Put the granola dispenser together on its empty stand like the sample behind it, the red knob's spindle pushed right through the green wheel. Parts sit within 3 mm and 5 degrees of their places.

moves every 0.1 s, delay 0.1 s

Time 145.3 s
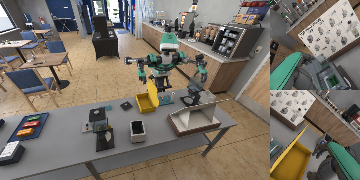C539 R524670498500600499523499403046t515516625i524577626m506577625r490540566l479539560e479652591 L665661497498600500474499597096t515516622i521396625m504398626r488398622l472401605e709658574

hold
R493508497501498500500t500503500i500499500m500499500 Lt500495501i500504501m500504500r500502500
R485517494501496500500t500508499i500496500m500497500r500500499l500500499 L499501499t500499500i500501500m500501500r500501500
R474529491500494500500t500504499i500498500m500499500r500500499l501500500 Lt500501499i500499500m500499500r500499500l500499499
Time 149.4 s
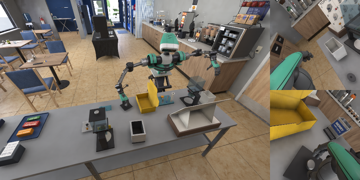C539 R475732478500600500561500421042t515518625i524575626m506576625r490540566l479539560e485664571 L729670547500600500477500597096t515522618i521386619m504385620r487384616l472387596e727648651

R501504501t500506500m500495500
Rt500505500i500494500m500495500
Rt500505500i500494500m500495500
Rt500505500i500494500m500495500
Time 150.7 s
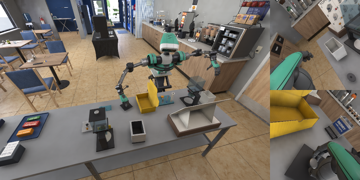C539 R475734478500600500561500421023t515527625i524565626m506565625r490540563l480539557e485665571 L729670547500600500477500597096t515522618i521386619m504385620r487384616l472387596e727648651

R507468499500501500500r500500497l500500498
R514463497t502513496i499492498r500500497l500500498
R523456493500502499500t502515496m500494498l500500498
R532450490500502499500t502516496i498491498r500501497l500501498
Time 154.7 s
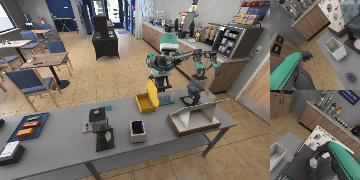C539 R665648497509599495527493404022t516528625i525565626m507564625r490543556l478542551e574630539 L729670546500600500477500597096t515522618i521386619m504385620r487384616l472387596e727647651

R499503500499499498500
R498506500499498497500
R498507500
R499504500
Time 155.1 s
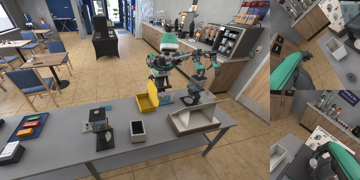C539 R665650497511599494528491404022t516528625i525565626m507564625r490543556l478542551e572631538 L729670547500600500477500597096t515522618i521386619m504385620r487384616l472387596e727647651

R498503502500499500500
R497502503
R496501503
R496500502
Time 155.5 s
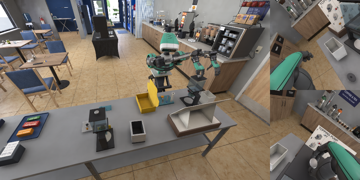C539 R664651498512599494529491405022t516528625i525565626m507564625r490543556l478542551e570632537 L729670547500600500477500597096t515522618i521386619m504385620r487384616l472387596e727647651

R498501501501500501500t501515496
R500502501502500503500
R502502500502500504500
R503502500502500505500
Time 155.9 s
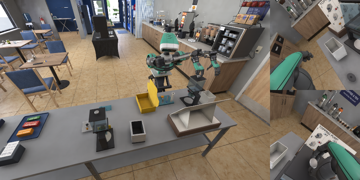C539 R663652498509600496529494405022t516528625i525565626m507564625r490543556l478542551e570632537 L729670547500600500477500597096t515522618i521386619m504385620r487384616l472387596e727647651

R504503499502500505500e512496506
R504503498502500504500e509493507
R503502498e505493505
R502502498501500501500e504494504
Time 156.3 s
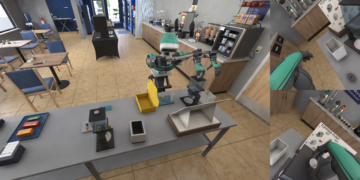C539 R665653498503600499530498405022t516528625i525565626m507564625r490543556l478542551e575630539 L729670547500600500477500597096t515522618i521386619m504385620r487384616l472387596e727647651

Re503497502
hold
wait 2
R499499499
R498499498e498496501
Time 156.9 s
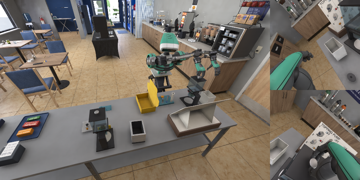C539 R665653497503600500530499405022t516528625i525565626m507564625r490543556l478542551e576629540 L729670547500600500477500597096t515522618i521386619m504385620r487384616l472387596e727647651

hold
hold
R499499500
hold
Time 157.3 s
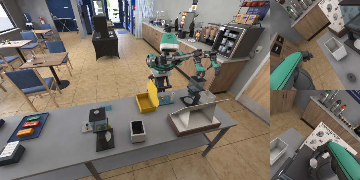C539 R665653497503600500530499405022t516528625i525565626m507564625r490543556l478542551e575628540 L729670547500600500477500597096t515522618i521386619m504385620r487384616l472387596e727648651

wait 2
Rt500507498i499495498m500497499
Rt500499500i500499500m500499500
Ri500501500m500501500
Rt500499500i500502500m500502500
Rt500499500i500503500m500503500
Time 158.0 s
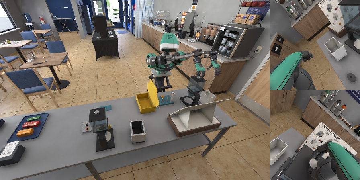C539 R665653497503600500530499405025t516526625i525566626m507565625r490543556l478542551e575628540 L729670547500600500477500597096t515522618i521386619m504385620r487384616l472387596e727648651

Rt500498500i500503500m500503500
Rt500493500i500508500m500508500r500499504l500499503
Ri499507500m500508500
Rr500498507l501498506
Rt499498500l501499503
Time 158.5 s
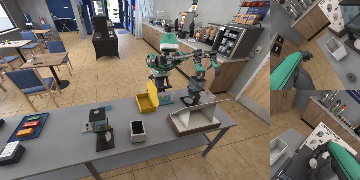C539 R665653497503600500530499405038t516520625i525574626m507573625r490542559l478541553e575628540 L729670547500600500477500597096t515522618i521386619m504385620r487384616l472387596e727648651

Rr500501503
Rr500500502l500500502
R500494500r500500502
R500483500
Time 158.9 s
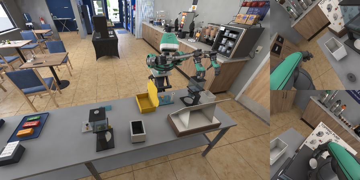C539 R665653497503600500530499405042t515518625i524575626m507575625r490541564l479539557e575628540 L729670547500600500477500597096t515522618i521386619m504385620r487384616l472387596e727648651

R494475503r500499501l500500502e498482508
R482475507r500499501e484478505
R465479512
R449488518
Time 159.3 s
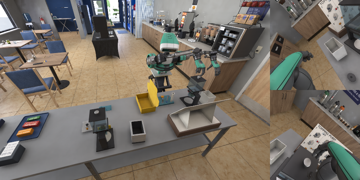C539 R660644499503600500530499405042t515518625i524575626m507575625r490540566l478539559e573622542 L729670547500600500477500597096t515522618i521386619m504385620r487384616l472387596e727647651

R441492520
R441496520
R452497518
R466497514e467499503
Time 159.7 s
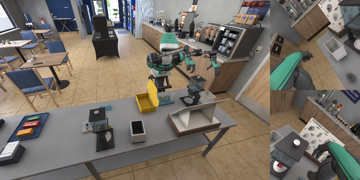C539 R638641506503600499530498405042t515518625i524575626m507575625r490540566l478539559e550621539 L728670547500600500477500597096t515522618i521386619m504385620r487384616l472387596e727647651

R480498509
hold
hold
hold
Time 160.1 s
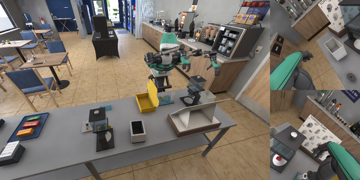C539 R630641510503600499530499405042t515518625i524575626m507575625r490540566l478539559e540621540 L729670547500600500477500597096t515522618i521386619m504385620r487384616l472387596e727648651

hold
hold
hold
hold
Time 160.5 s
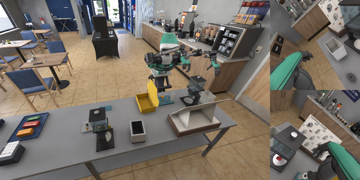C539 R631641509503600500530499405042t515518625i524575626m507575625r490540566l478539559e541621540 L729670547500600500477500597096t515522618i521386619m504385620r487384616l472387596e727648651

hold
hold
hold
hold
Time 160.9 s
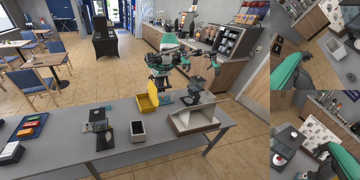C539 R631641509503600500530499405042t515518625i524575626m507575625r490540566l478539559e541621540 L729670547500600500477500597096t515522618i521386619m504385620r487384616l472387596e727648651

done
